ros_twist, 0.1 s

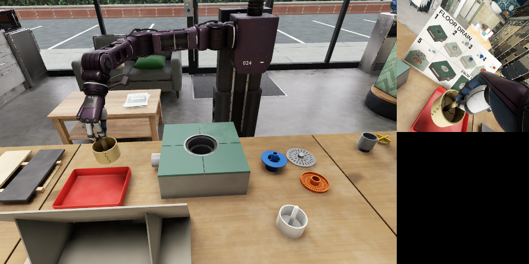R 500 -553 205, 0 1 -100, 99 -17 0, 0, tips 11 34 104, 18 41 104, 3 51 105, -9 36 47, -18 35 43. Base. Camera 1027 -313 567, -82 6 -57, 8 100 -1

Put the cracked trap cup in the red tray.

twist: {linear: {x: 0.022, y: -0.089, z: -0.095}, angular: {x: 0.01, y: -0.07, z: -0.13}}
gripper: {position: 0.000}
thumb: {thumb_x: 0.000, thumb_y: 0.000, thumb_z: 0.000}
index: {index_x: 0.000, index_y: 0.000, index_z: 0.000}
middle: {middle_x: 0.000, middle_y: 0.000, middle_z: 0.000}
ring: {ring_x: 0.000, ring_y: 0.000, ring_z: 0.000}
little: {little_x: 0.000, little_y: 0.000, little_z: 0.000}
cmd_vel: {linear: {x: 0.000, y: 0.000}, angular: {z: 0.00}}
